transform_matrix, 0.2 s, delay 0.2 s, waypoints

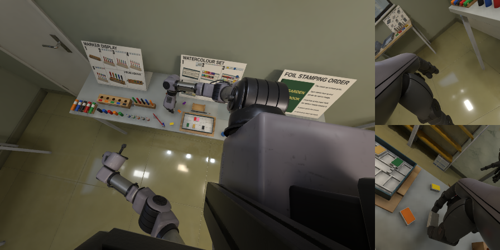R 354 -427 38, 3 -3 -100, 11 99 -2, 13, tips 14 26 124, 22 65 126, 5 43 69, -11 40 61, -27 37 56. L 622 -24 60, 0 0 -100, -100 0 0, 96, tips 15 12 123, 26 -105 124, 5 -106 125, -16 -106 122, -40 -102 103. Base. Camera 170 -51 888, 6 -31 -95, -98 -19 0
right matrix: -0.994 0.107 0.030 0.354 0.106 0.994 -0.026 -0.427 -0.032 -0.023 -0.999 0.038; gripper: 0.013; thumb: 0.014 0.026 0.124; index: 0.022 0.065 0.126; middle: 0.005 0.043 0.069; ring: -0.011 0.040 0.061; little: -0.027 0.037 0.056
left matrix: 0.000 -1.000 0.000 0.622 -1.000 0.000 -0.001 -0.024 0.001 0.000 -1.000 0.060; gripper: 0.096; thumb: 0.015 0.012 0.123; index: 0.026 -0.105 0.124; middle: 0.005 -0.106 0.125; ring: -0.016 -0.106 0.122; little: -0.040 -0.102 0.103
base: 0.000 0.000 0.000

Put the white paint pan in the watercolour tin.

right matrix: -0.974 0.154 0.165 0.268 0.140 0.986 -0.094 -0.403 -0.177 -0.068 -0.982 0.048; gripper: 0.000; thumb: 0.017 0.038 0.121; index: 0.021 0.053 0.122; middle: 0.005 0.043 0.065; ring: -0.011 0.041 0.057; little: -0.027 0.038 0.053
left matrix: 0.000 -1.000 0.000 0.622 -1.000 0.000 0.000 -0.023 0.000 0.000 -1.000 0.060
